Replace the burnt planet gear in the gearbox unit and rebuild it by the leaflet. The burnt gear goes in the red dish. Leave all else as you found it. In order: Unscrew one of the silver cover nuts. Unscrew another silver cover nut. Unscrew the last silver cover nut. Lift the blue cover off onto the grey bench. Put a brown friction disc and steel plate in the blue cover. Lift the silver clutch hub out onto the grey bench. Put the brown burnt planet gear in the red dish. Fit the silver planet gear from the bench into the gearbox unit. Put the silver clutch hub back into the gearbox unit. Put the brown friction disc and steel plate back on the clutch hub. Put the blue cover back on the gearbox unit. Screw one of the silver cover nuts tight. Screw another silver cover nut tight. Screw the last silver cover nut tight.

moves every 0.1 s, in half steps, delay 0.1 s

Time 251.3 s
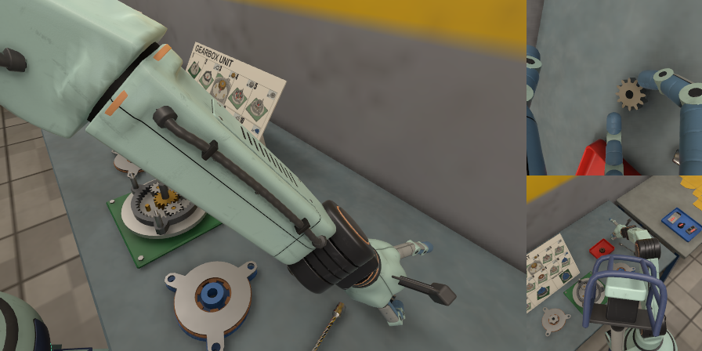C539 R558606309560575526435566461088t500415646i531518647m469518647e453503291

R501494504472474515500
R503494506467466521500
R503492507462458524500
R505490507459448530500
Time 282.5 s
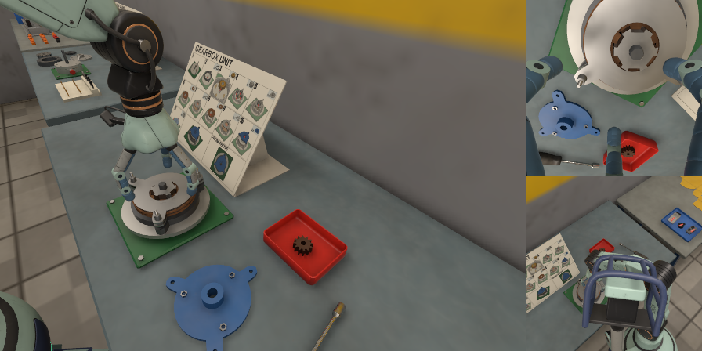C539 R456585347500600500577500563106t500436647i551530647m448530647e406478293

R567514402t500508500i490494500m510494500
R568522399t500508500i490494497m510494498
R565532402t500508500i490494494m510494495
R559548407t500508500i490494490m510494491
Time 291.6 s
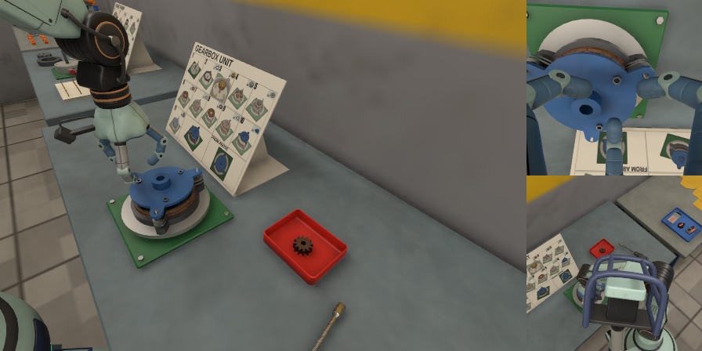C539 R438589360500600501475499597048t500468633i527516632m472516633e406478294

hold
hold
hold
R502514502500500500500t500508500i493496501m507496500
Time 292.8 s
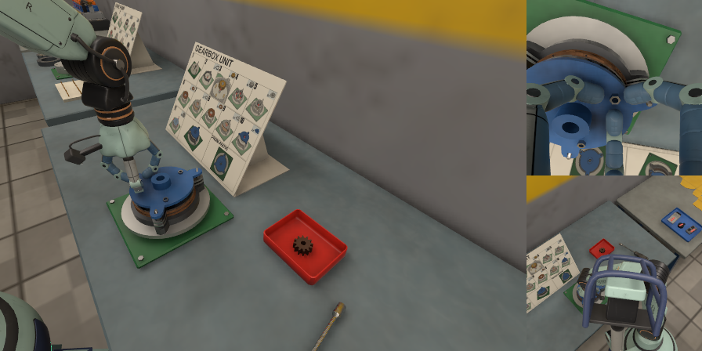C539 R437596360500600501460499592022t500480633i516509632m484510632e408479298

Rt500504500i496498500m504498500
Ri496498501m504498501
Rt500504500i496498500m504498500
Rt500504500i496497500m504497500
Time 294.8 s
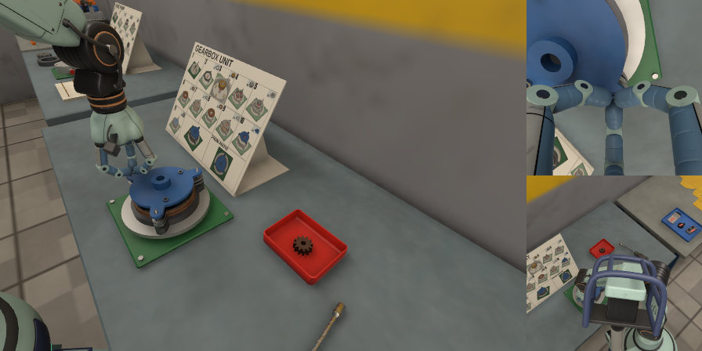C539 R433592363500600500401500511005t500488633i508504633m492504633e407479297

R490502510500408500500
R490504510500406500500
R491508508500408500500
R493510505500414500500
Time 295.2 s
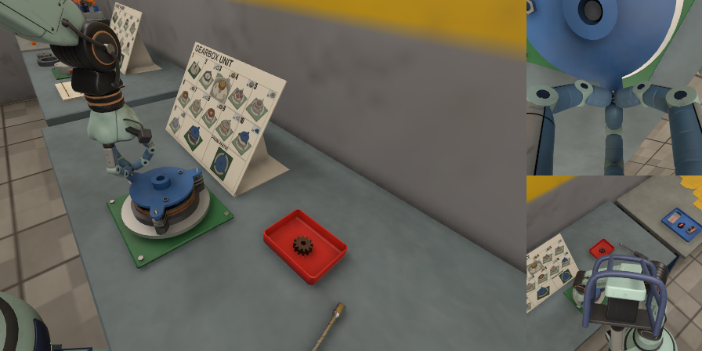C539 R431592365500600500416500445005t500488633i508504633m492504633e407479299

R494506503500448500500
R498502502
hold
hold
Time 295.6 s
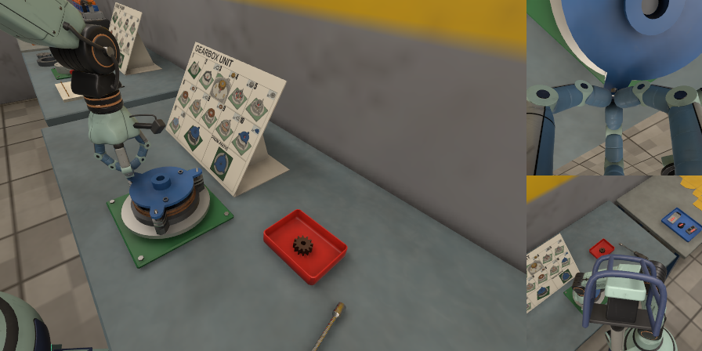C539 R430594366500600500446499416005t500488633i508504633m492504633e407479300

R502502500
R502504500500500500500
R502506500
R500508500500508500500
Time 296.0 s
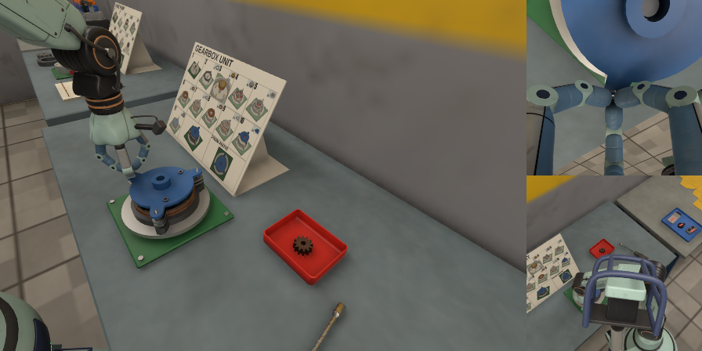C539 R430594366500600500445500416005t500488633i508504633m492504633e407479300

R500506500500548500500
R498506500500592500500
R498506500500614500500
R500506502500620500500
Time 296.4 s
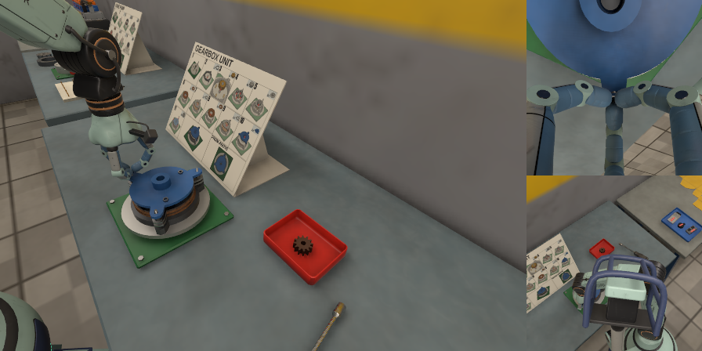C539 R430595366500600500414500449005t500489632i508505632m492505632e408479301

R502502502500622500500
R502502502500620500500
R502502502500618500500
R502502500500620500500
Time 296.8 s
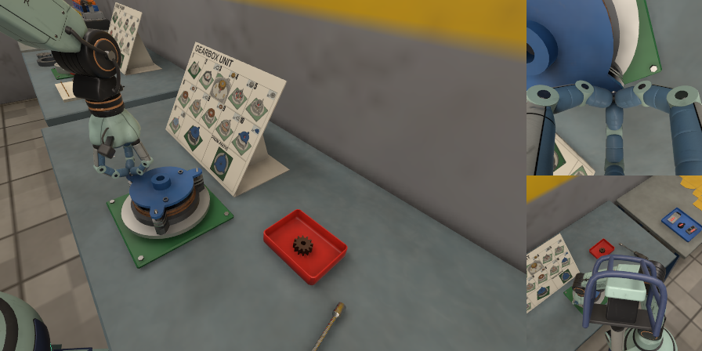C539 R430595366500600501406500535005t500489632i508505633m492505632e408479301

R502502500500620500500
R502502500500620500500
R504502499500620502500
R504502499500620502500
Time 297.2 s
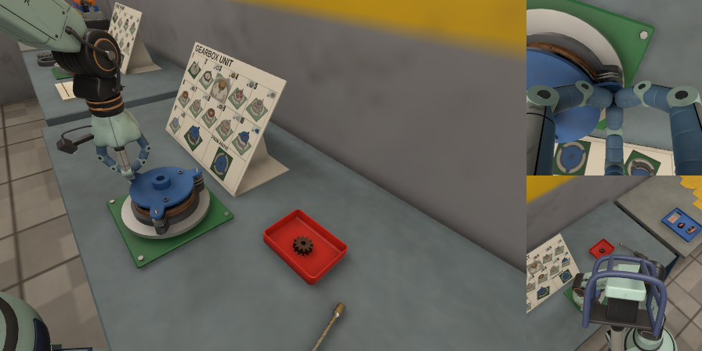C539 R431595366500600501468500595005t500489632i508505633m492505632e408479301

R502502498500620500500
R502502498500616500500
R502502500500620500500
R500502500500620500500
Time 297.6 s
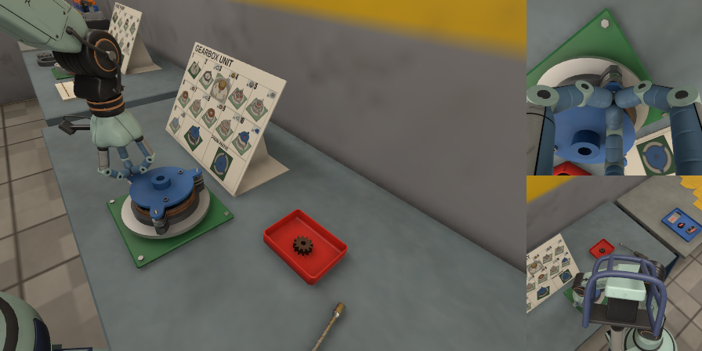C539 R431595366501600501553499585005t500489632i509505633m492505632e408479301

R500502500500622500500
R500502500500620502500
R500502500500618502500
R500502502500618500500
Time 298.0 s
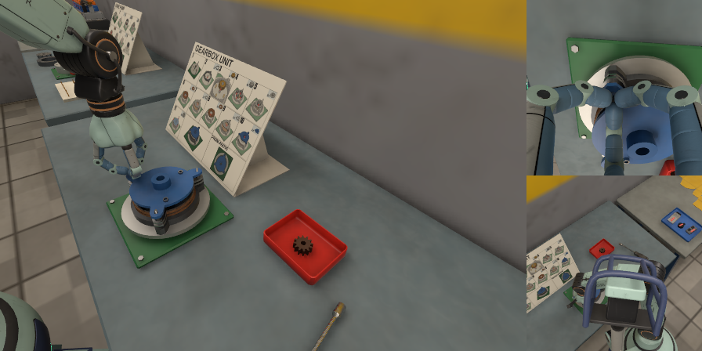C539 R430595366500600500599500511005t500489632i508505633m492505632e408480301

R500502502500618500500
R500504502500616500500
R500502502500618500500
R500502502500620500500
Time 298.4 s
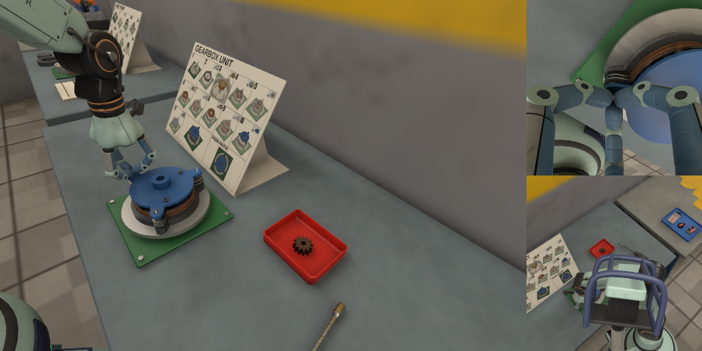C539 R430595366500600500571500429005t500489632i508505632m491505632e408480301

R500502502500618500500
R500504502500608500500
R500504502500568500500
hold
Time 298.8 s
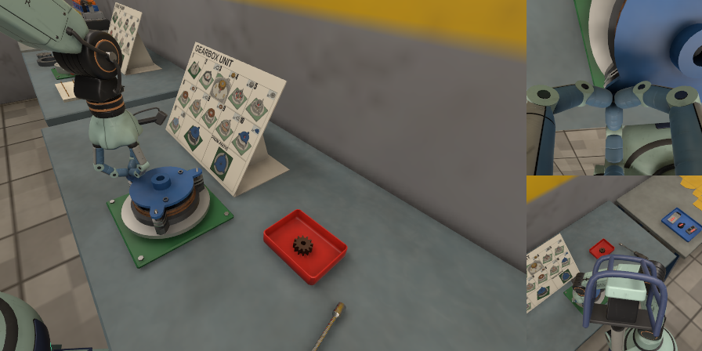C539 R430595366500600500497500400005t500489632i508505632m491505632e408480301

hold
hold
R500500500500500500500
hold
hold
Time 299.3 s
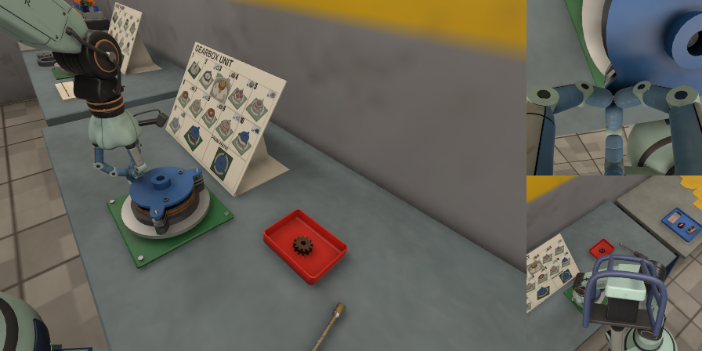C539 R430595366499600500491500400005t500489632i508505632m491505632e408479301

hold
R500502502500498500500t500502499i497498498m503498498
R501502504500496500500t500501500i499500500m501500500
R502502502500490500500t500498500i502501500m498501500
R500502502500478500500t500495500i504502500m497502500
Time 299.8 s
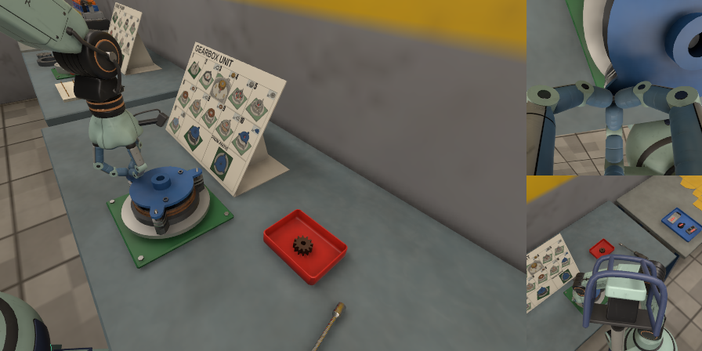C539 R430595366499600500493500400005t500489632i508505633m491505633e408480301

R500500502500444500500t500496500m497502500
R500500500500406500500i504502500m497502500
R500500498500388500500m498501500
R500500500500386500500
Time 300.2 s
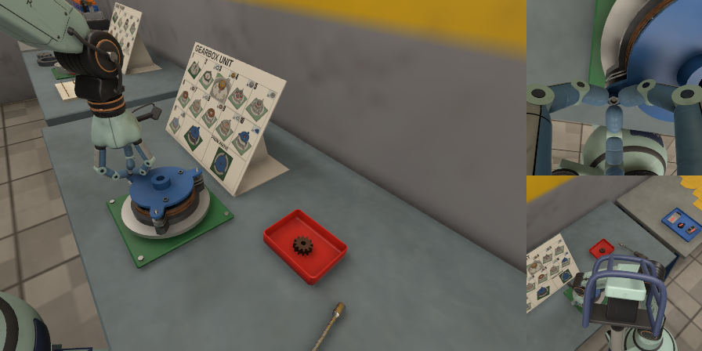C539 R430595366500600500544500410013t500485632i512507632m488507632e408480301

R500500500500388500500
R500500500500386500500
R500500498500384500500
R500502500500386500500
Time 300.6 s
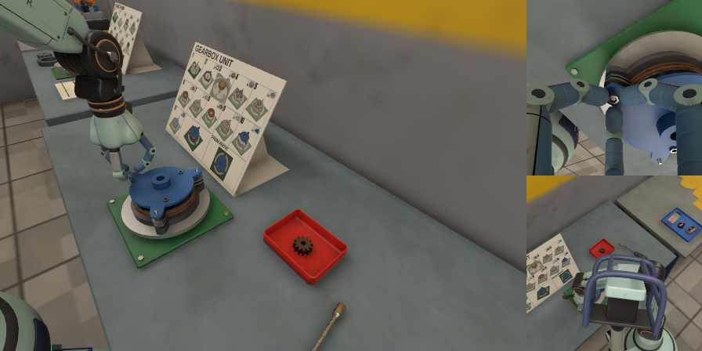C539 R430595366500600500597500474014t500485632i513508632m487507633e408480301

R500502500500386500500
R500500500500384500500
R500500500500384500500
R500502502500386500500
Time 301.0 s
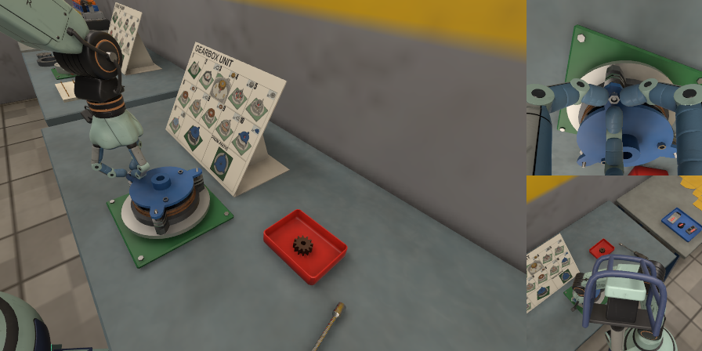C539 R431595365501600500583500556014t500485632i513508632m487507633e408480301

R500502502500386500500
R500500500500386500500
R500498500500386500500
R500498500500384500500
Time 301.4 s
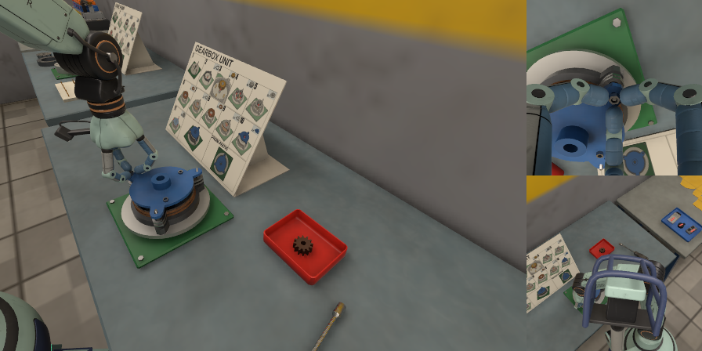C539 R431596366500600501511499599014t500485632i513508632m487507633e408480301

R500500500500386500500
R500500500500384500500
R500500500500388500500
R500500500500388500500
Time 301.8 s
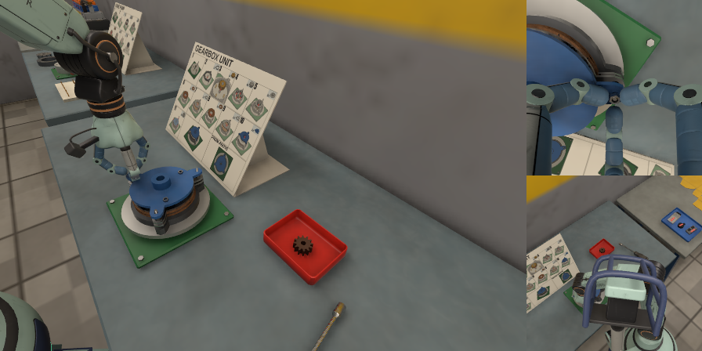C539 R431595366500600501440499580014t500485632i513508632m487507633e408480301

R500500500500386500500
R500500500500384498500
R500500498500386498500
R500500498500394500500
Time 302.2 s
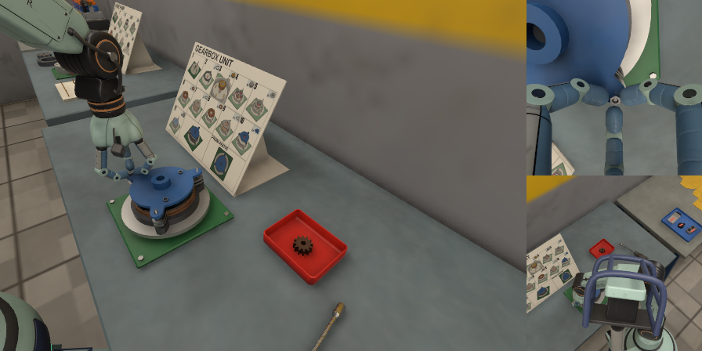C539 R431595366500600500400500496014t500485632i513508632m487507633e408480301

R500500500500434500500
R500500500500476500500
hold
R500500500
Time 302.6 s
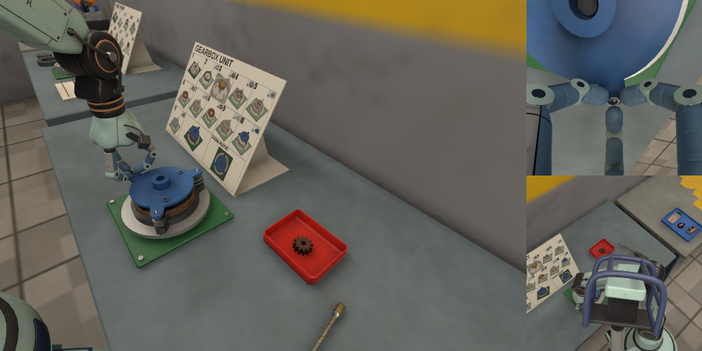C539 R431595366500600500410500457014t500485632i513508632m487507633e408480301

Rt500505500i496498500m504498500
hold
R498500500500504500500t500505500i496498500m504498500
R498500502500516500500t500504500i496497500m504497500
R500500502500532500500t500499500i496497500m500500499
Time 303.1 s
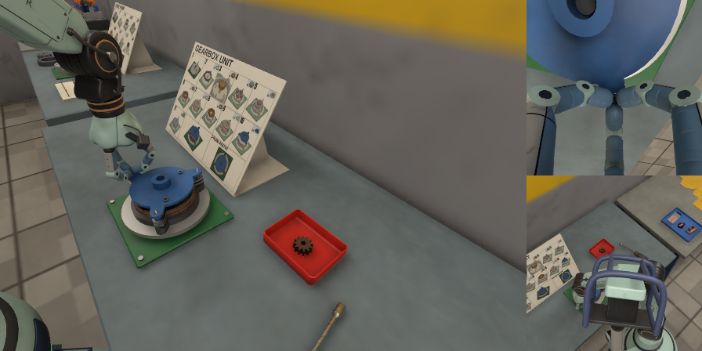C539 R430595366500600500409500460006t500490633i510506633m490506633e408480301

R500500500500564500500t500501499i498499498m501499498
R500502500500596500500t500502498i495498496m504498497
R498502502500612500500t500504498m505497497
R498502502500612500500t500504498i494498496
